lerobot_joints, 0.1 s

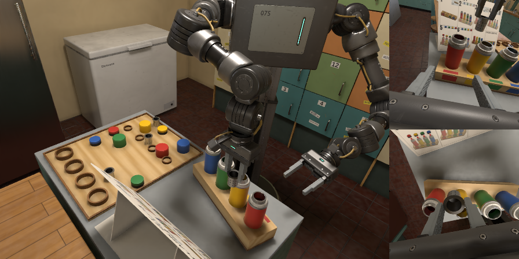R joints 94 11 -111 71 -72 11 12, 605 -139 1006, 0 0 -100, -66 -76 0, 40. L joints 26 34 -51 99 -21 -10 41, 544 71 931, 52 -77 -37, -83 -56 0, 74. Torso joints 854. Base. Camera 1185 -211 1550, -82 -7 -57, -11 99 3
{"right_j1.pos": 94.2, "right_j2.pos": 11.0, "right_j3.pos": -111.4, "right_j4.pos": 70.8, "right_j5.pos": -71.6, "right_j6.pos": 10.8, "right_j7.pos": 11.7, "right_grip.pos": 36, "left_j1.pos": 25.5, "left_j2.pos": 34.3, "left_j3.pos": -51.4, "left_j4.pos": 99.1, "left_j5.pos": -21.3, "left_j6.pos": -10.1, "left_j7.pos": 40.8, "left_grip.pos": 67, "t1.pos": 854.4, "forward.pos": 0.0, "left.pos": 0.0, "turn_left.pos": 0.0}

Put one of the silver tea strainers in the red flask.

{"right_j1.pos": 93.6, "right_j2.pos": 2.3, "right_j3.pos": -112.0, "right_j4.pos": 60.1, "right_j5.pos": -72.3, "right_j6.pos": 13.9, "right_j7.pos": 10.3, "right_grip.pos": 27, "left_j1.pos": 25.5, "left_j2.pos": 34.3, "left_j3.pos": -51.4, "left_j4.pos": 99.1, "left_j5.pos": -21.2, "left_j6.pos": -10.1, "left_j7.pos": 40.8, "left_grip.pos": 67, "t1.pos": 854.6, "forward.pos": 0.0, "left.pos": 0.0, "turn_left.pos": 0.0}
